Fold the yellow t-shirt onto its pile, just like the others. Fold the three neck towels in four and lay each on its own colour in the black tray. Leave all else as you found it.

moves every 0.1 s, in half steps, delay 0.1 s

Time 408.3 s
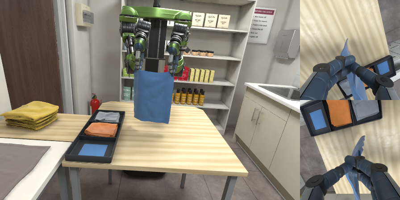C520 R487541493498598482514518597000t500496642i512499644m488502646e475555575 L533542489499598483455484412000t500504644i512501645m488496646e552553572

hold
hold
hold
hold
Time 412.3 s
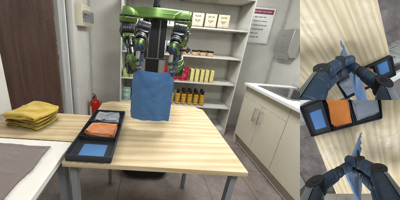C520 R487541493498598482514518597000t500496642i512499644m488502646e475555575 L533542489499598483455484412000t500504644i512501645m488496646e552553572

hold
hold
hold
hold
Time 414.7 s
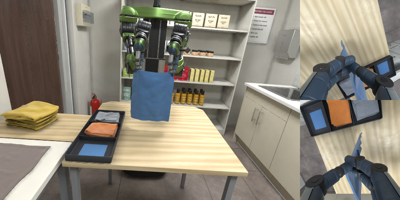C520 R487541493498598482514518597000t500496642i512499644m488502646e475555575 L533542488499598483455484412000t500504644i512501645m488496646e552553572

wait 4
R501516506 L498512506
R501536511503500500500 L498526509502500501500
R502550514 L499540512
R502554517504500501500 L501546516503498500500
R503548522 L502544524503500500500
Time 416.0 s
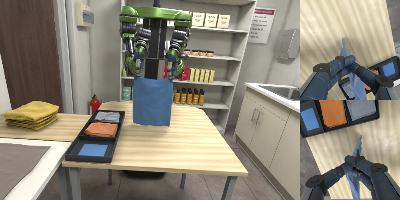C520 R488553498498599485513515598000t500496642i512499644m488502646e473561582 L533552493499599485455486412000t500504644i512501645m488496646e553559578

R501536544506500499500 L499536547506502499500
R499538550 L500538553
R498542554506498499500 L500540558506504499500
R498544559 L501544564
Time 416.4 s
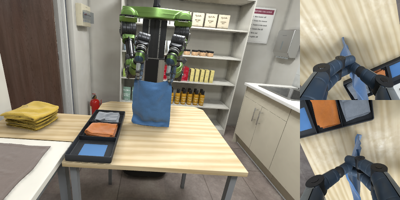C520 R488558504499599487513513598000t500496642i512499644m488502646e472566587 L533558500499599487454488412000t500504644i512501645m488496646e554564584

R499544560506498499500 L502544567504504498500
R500542563 L502546567504504498500
R501542561504498501500 L500548563506504499500
R501546561504498501500 L499552560506504499500
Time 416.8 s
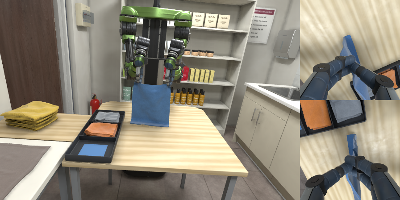C520 R487565513499599490512510599000t500496642i512499644m488502646e470572595 L533565510499599489452490413000t500504644i512501645m488496646e555570593

R500552558506498499500 L500556558506504499500
R500556558506498499500 L502558557506502499500
R500556558506498499500 L502558557506502499500
R500556558506498499500 L500558556506500499500
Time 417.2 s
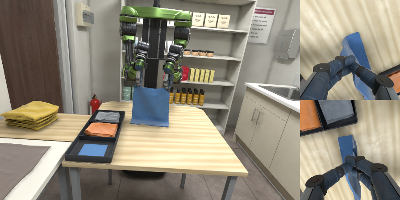C520 R488573522499600492511508599000t500496642i512499644m488502646e468577605 L533574519499600492450493414000t500504644i512501645m488496646e556576602

R499556557506500499500 L500556556506502499500
R498556554506500499500 L502556557506502499500
R497556553506500499500 L503556558506502499500
R498558554506498499500 L502556557506500499500
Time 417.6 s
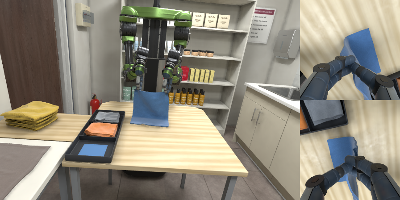C520 R487582531500600495511505599000t500496642i512499644m488502646e465581615 L533583527500600495449496414000t500504644i512501645m488496646e558580612

R498556554 L501554551506500499500
R500540543503498500500 L501540538
hold
hold
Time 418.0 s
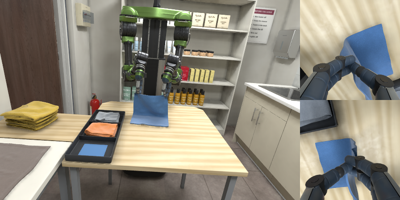C520 R487591539500600497510503599000t500496642i512499644m488502646e462583625 L533591535500600498449498414000t500504644i512501645m488496646e560583622

hold
hold
hold
hold
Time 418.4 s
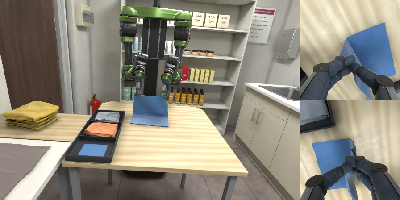C520 R487592540500600498510502599000t500496642i512499644m488502646e461583626 L533592536500600498449499414000t500504644i512501645m488496646e561583623

R500504487 L500506487497500500500
R500510470497500500500 L499512472
R499516456 L500516457496498502500
R497518452496500502500 L499518452496498502500
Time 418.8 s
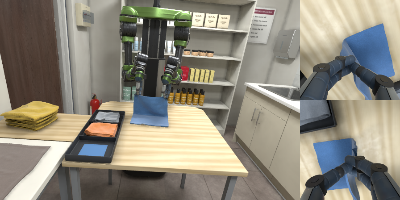C520 R487593537500600497510503599000t500496642i512499644m488502646e462583625 L533593534500600497449498414000t500504644i512501645m488496646e561583623

R496520449494500501500 L501518450494498501500
R497520452 L499520452
R495524454 L499524456496498499500
R496528456496500499500 L499530462496496499500
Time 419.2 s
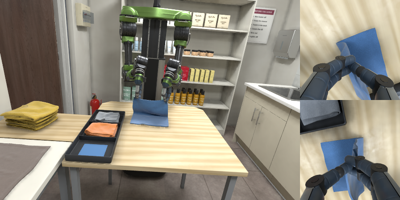C520 R487596529499600495510505599000t500496642i512499644m488502646e462582621 L533597526500600495450496414000t500504644i512501645m488496646e560582619

R497534458496498499500 L499536462
R497536458494498501500 L499536462494496501500
R498540460 L498534460
R498542463 L498534460496496502500
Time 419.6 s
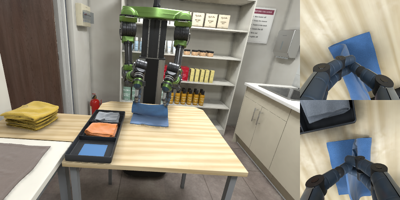C520 R486601522499600494509506599000t500496642i512499644m488502646e463582619 L533602519500600494452494413000t500504644i512501645m488496646e560581616

R500542464496498499500 L498536460496496502500
R498542463496498499500 L499540462
R500540464 L501542463496498499500
R500542464496500499500 L500544464496498499500
